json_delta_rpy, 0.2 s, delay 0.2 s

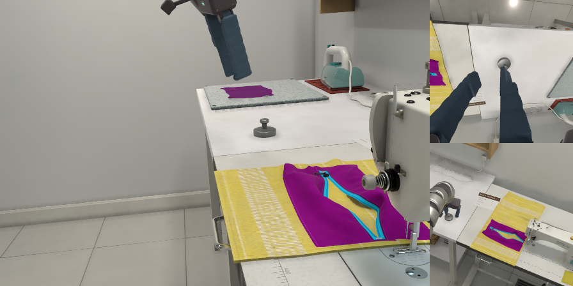R 651 -358 171, 28 -7 -96, 52 85 9, 48. Camera -78 -930 288, 72 63 -30, 64 -76 -7

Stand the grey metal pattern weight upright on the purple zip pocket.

{"arm": {"position": {"x": 28.1, "y": -2.4, "z": -29.4}, "rotation": {"roll": -0.1, "pitch": -0.6, "yaw": -1.5}}}
